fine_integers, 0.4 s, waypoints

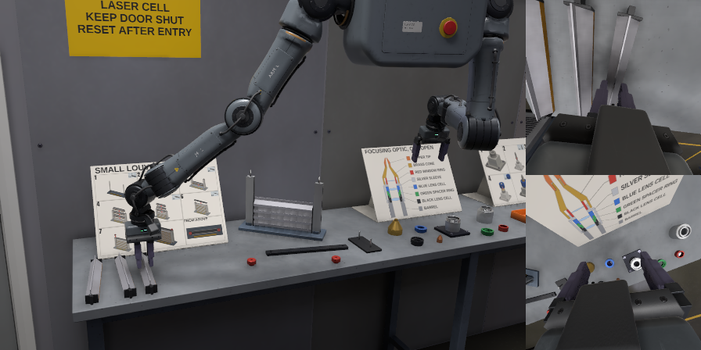R 365 -322 267, 28 -6 -96, -6 -100 4, 94. L 113 697 41, 0 0 -100, 17 -98 0, 22. Base. Camera -1164 620 643, 95 -20 -26, -20 -98 2
36479,-32194,26719,30624,-901,4325,9400,11304,69734,4137,31253,2721,3,2207,0,0,0

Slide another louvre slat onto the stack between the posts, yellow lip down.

36483,-32196,26723,30624,-901,4326,9400,11306,69714,4138,31250,2736,3,7,-7,-5,0
